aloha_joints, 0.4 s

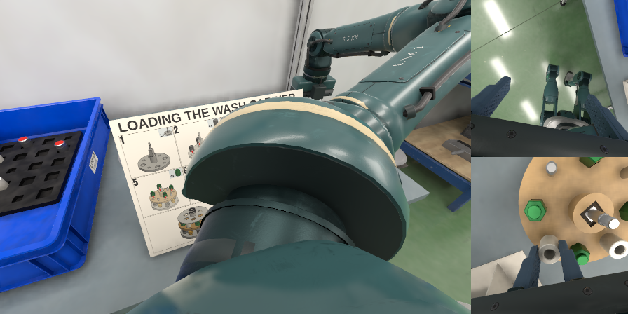R joints 59 137 -89 88 -66 71 8, 24 -697 130, 0 -1 -100, -88 -48 0, 28. L joints 157 43 -121 99 138 -103 48, 353 221 407, 0 0 -100, 0 -100 0, 110. Torso joints 319. Base. Head -72 42. Camera 55 -79 474, 23 -71 -67, -95 -31 0
[2.749, 0.746, -2.113, 1.724, 2.409, -1.806, 0.842, 1.00, 1.035, 2.396, -1.548, 1.528, -1.152, 1.248, 0.137, 0.25, 0.319, 0.000, 0.000, 0.000, -1.257, 0.733]

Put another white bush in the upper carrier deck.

[2.749, 0.746, -2.113, 1.724, 2.409, -1.805, 0.843, 1.00, 1.048, 2.383, -1.590, 1.536, -1.162, 1.210, 0.143, 0.00, 0.319, 0.000, 0.000, 0.000, -1.255, 0.733]
